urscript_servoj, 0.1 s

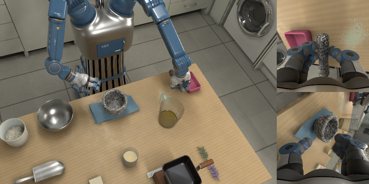R joints -5 41 -41 101 -110 -60 44, 530 -233 153, 36 63 -68, 34 59 73, 50, tips 0 -37 116, 15 35 118, -15 36 117. L joints -16 68 -39 59 4 57 87, 623 232 81, 0 21 -98, 0 -98 -21, 20, tips 0 22 115, 15 -20 117, -15 -21 117. Torso joints 256. Camera 1215 -389 1238, -46 28 -84, 40 91 9
servoj([-0.0894, 0.7231, -0.7073, 1.7583, -1.9169, -1.0386, 0.7710]) # right
rq_move(144) # right
set_thumb([0.000, -0.037, 0.116]) # right
set_index([0.015, 0.035, 0.118]) # right
set_middle([-0.015, 0.036, 0.117]) # right
servoj([-0.2754, 1.1880, -0.6756, 1.0362, 0.0710, 1.0001, 1.5200]) # left
rq_move(210) # left
set_thumb([0.000, 0.022, 0.115]) # left
set_index([0.015, -0.020, 0.117]) # left
set_middle([-0.015, -0.021, 0.117]) # left
set_torso([0.256])

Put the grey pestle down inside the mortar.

servoj([-0.0597, 0.6291, -0.7568, 1.8462, -1.9837, -1.0790, 0.7179]) # right
rq_move(143) # right
set_index([0.015, 0.035, 0.117]) # right
servoj([-0.2792, 1.1790, -0.6772, 1.0347, 0.0689, 1.0152, 1.5178]) # left
rq_move(243) # left
set_thumb([0.000, 0.003, 0.102]) # left
set_index([0.015, -0.004, 0.107]) # left
set_middle([-0.015, -0.004, 0.107]) # left
